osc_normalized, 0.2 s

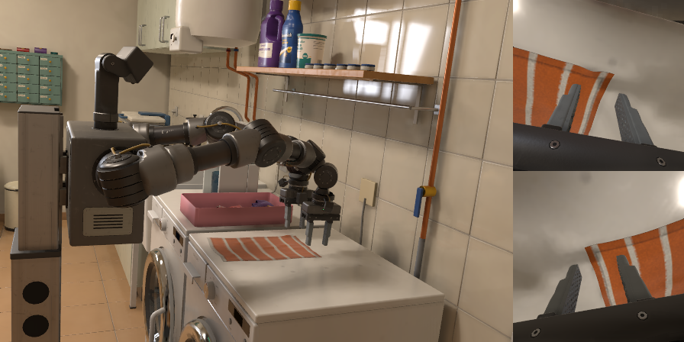R 677 -108 897, -3 1 -100, -100 7 3, 46. L 686 65 898, -3 -9 -100, 100 0 -3, 45. Base. Camera -90 -1402 1375, 38 91 -18, 92 -37 8

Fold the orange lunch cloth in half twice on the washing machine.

[0.001, 0.004, -0.021, -0.008, -0.009, 0.040, 0.17, -0.001, -0.002, -0.021, 0.006, -0.008, -0.037, 0.19, 0.000, 0.000, 0.000]
